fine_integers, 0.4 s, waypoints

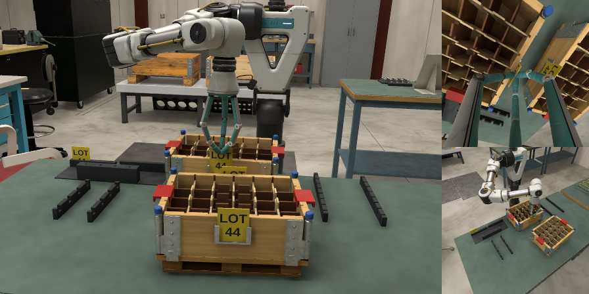R 495 -126 163, 7 0 -100, 100 -1 7, 0, tips 0 -7 198, 4 3 199, -5 3 199. Base. Camera 1520 -5 507, -94 -11 -31, -13 99 2
49530,-12587,16308,21947,21765,681,0,0,-734,19849,426,287,19885,-495,311,19872,0,0,0

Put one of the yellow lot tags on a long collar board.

49566,-12658,15000,21952,21764,675,0,0,-686,19799,378,240,19836,-446,265,19822,-2,40,1
